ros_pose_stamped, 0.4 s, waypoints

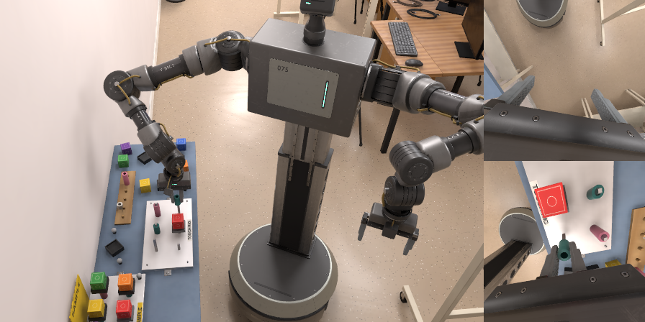R 344 -362 102, -1 0 -100, 48 -88 0, 21. L 465 351 371, 0 0 -100, 0 100 0, 110. Base. Camera 1271 253 1359, -67 -26 -70, -38 93 2
right_pose: {position: {x: 0.3445, y: -0.3618, z: 0.1016}, orientation: {x: -0.969, y: -0.246, z: 0.003, w: 0.001}}
right_gripper: {position: 0.0209}
left_pose: {position: {x: 0.4648, y: 0.3510, z: 0.3714}, orientation: {x: 0.000, y: -1.000, z: 0.000, w: 0.000}}
left_gripper: {position: 0.1100}
base: {forward: 0.0000, left: 0.0000, turn_left: 0.000}

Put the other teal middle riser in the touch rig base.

right_pose: {position: {x: 0.3440, y: -0.3620, z: 0.0984}, orientation: {x: -0.969, y: -0.246, z: 0.002, w: 0.001}}
right_gripper: {position: 0.0004}
left_pose: {position: {x: 0.4646, y: 0.3514, z: 0.3713}, orientation: {x: 0.000, y: -1.000, z: 0.000, w: 0.000}}
